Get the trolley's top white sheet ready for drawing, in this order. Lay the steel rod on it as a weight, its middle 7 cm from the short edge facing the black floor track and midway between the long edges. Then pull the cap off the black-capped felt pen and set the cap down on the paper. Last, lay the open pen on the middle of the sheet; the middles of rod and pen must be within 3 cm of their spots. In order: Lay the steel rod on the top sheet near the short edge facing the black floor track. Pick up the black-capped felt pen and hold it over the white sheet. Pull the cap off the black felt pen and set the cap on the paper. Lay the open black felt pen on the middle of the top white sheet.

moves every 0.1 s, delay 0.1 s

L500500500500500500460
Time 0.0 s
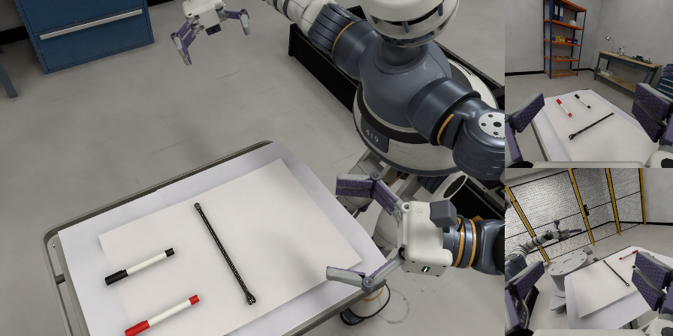C548 R484618442523507403407531481120e512636546 L527623338403507522520482596120e650630331

L495505503500499500460
L487512507500498501460
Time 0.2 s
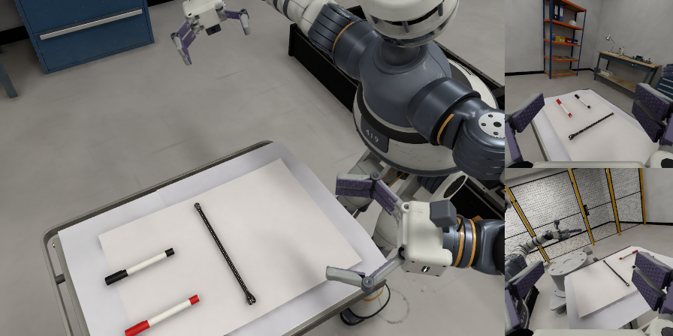C548 R484618442523507403407531480120e512636546 L527624338403507522520482596120e649630331

L483516510500498502500
L484516511500498502460
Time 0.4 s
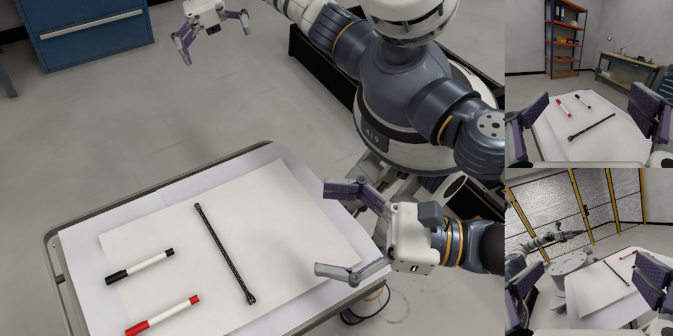C548 R484618442523507403407531481120e512636546 L523628340402506520519482597087e646629329

L486515510501499502460
L486514510501499502460
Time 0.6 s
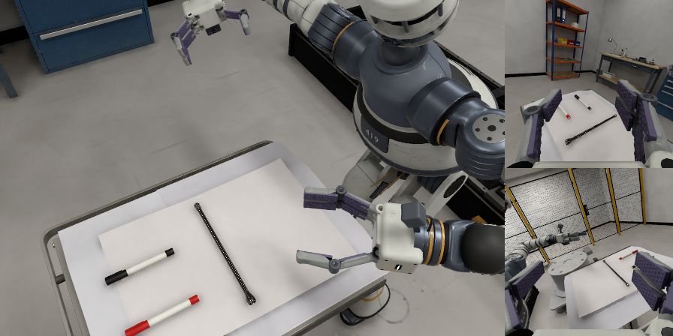C548 R484618442523507403407531480120e512636546 L520631342402504519518482597077e643628327

L486513510500498502460
L486514510499499501462e482500490
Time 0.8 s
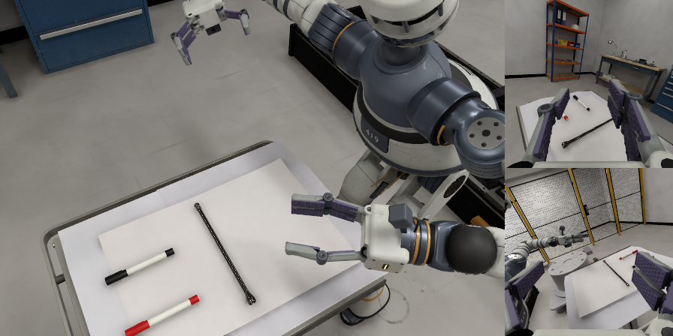C548 R484618442523507403407531481120e512636546 L516634345402502518517482597037e640626324

L486512508499499500500e483516489
L487511508499499499500e484527490
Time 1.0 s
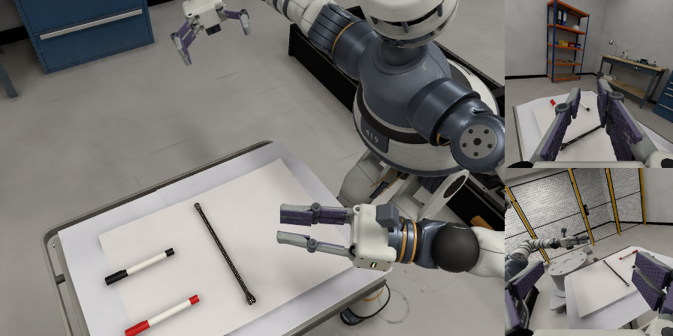C548 R484618442523507403407531481120e512636546 L513636346402502517517483597020e636629322

L487510509498500499500e484530492
L488512509497501498500e485525493
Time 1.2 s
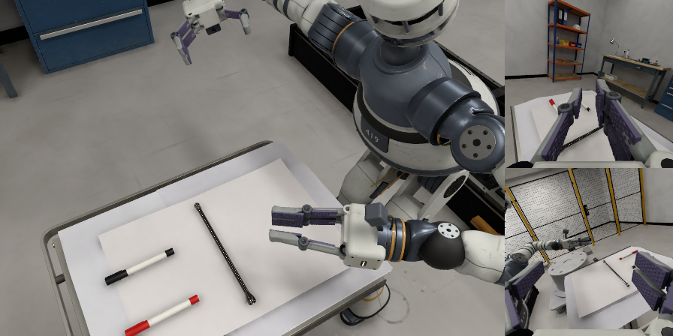C548 R484618442523507403407531481120e512636546 L511639348402503517516483597020e632636320

L489509508495503494500e485511494
L490507507492505491500e485501494
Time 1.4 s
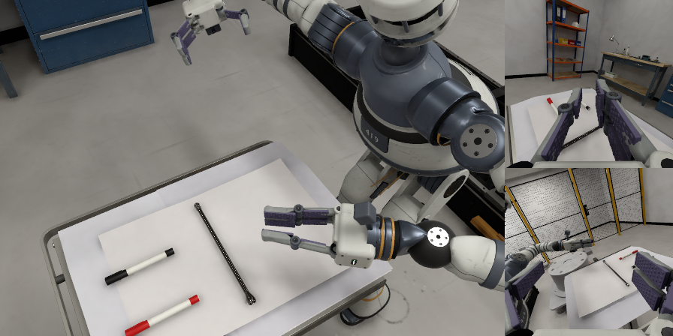C548 R484618442523507403407531481120e512636546 L508641350402507518517486597020e629639319

L491506507490507490500
L490509508489508488500
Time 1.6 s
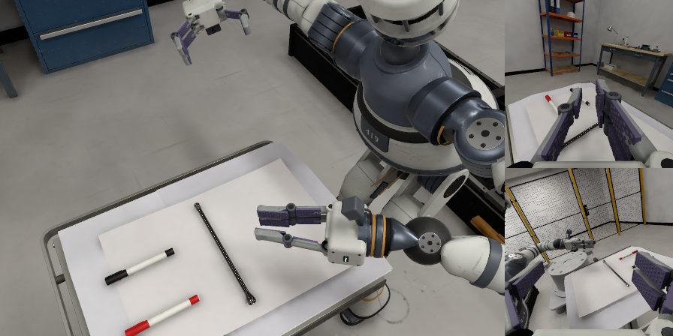C548 R484618442523507403407531481120e512635546 L506642351404516522521492597020e625639318

L489509510489509487500
L489508510488510487500
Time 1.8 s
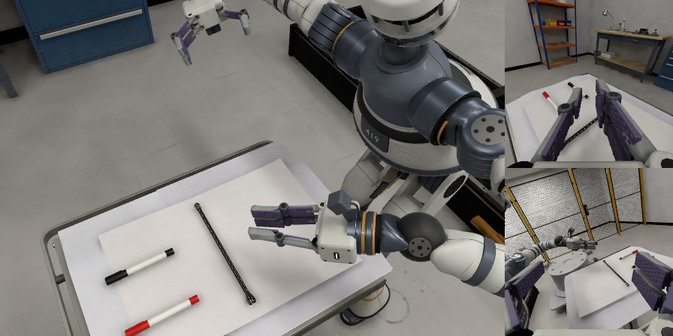C548 R484618442523507403407531481120e512635546 L503644353407527527527498596020e620639316

L489507510488509487500
L489507510488509486500
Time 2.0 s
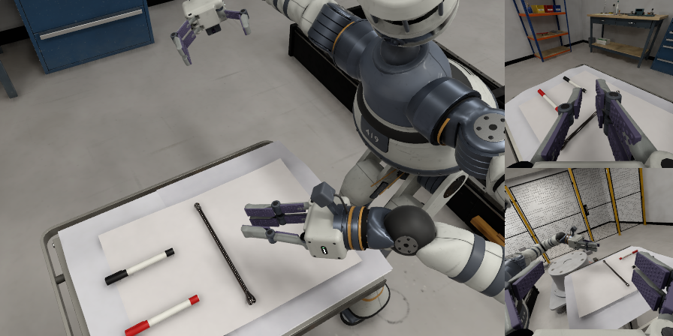C548 R484618442523507403407531481120e512635546 L501646355412538530534503594020e613639315

L489508510488509487500
L489508509489508487500
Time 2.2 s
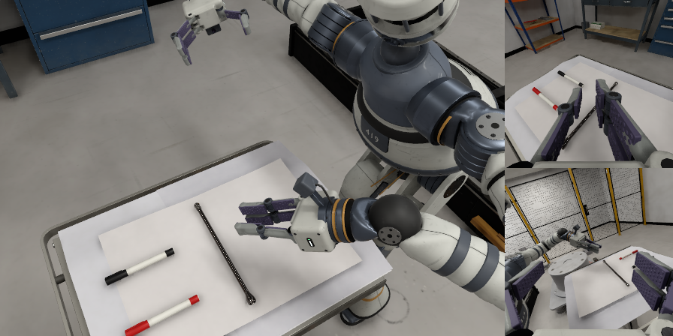C548 R484618442523507403407531481120e512635546 L499648358419549532541508591020e605639314

L489509507489508487500
L489509507488508487500
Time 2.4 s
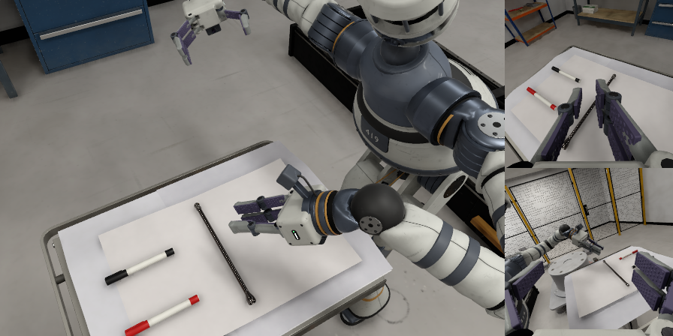C548 R484618442523507403407531481120e512635546 L496650359427560533548511587020e597637315

L490510507488508487500
L491510506488508487500
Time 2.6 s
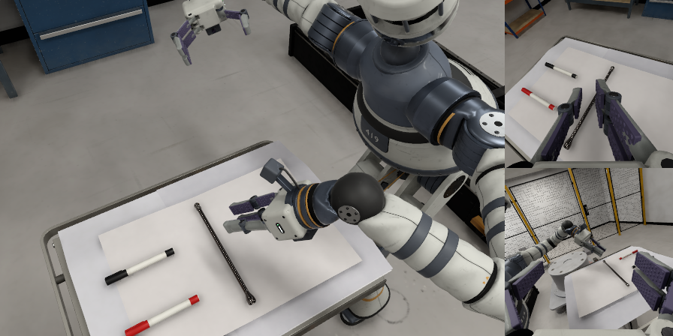C548 R484618442523507403407531481120e512635546 L494652361435569531554514583020e589635316

L492511505488508488500
L493511505488508488500
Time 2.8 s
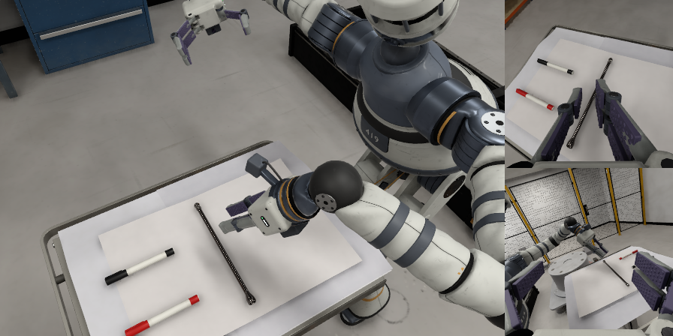C548 R484618442523507403407531481120e512635546 L492654362444577529561516578020e582633318

L493512504488508487500
L493512504488508487500
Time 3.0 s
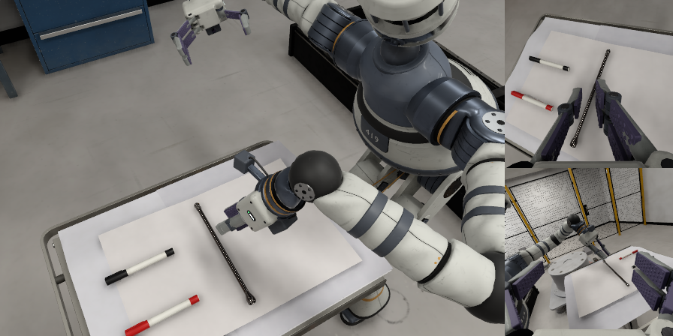C548 R484618442523507403407531481120e512635546 L491657363453585525567516572020e575630320

L494513503488508488500
L496513502488508488500
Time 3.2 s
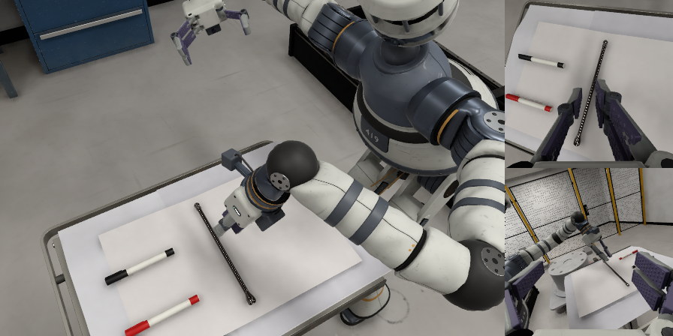C548 R484618442523507403407531481120e512635546 L489660363463591520573515566020e568628324

L496514502488508487500
L496515502488508487500
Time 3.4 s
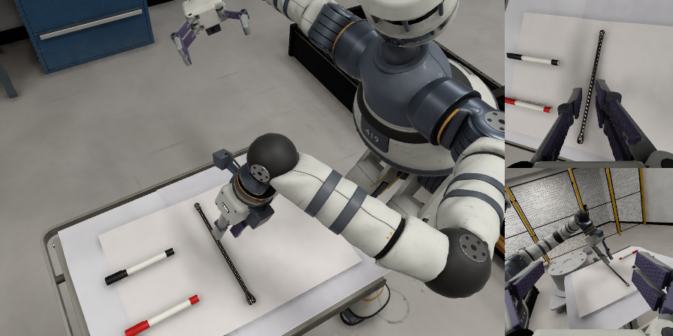C548 R484618442523507403407531481120e512635546 L489663364473595514579513560020e562626328

L496515502488508488500
L496514501489508489500
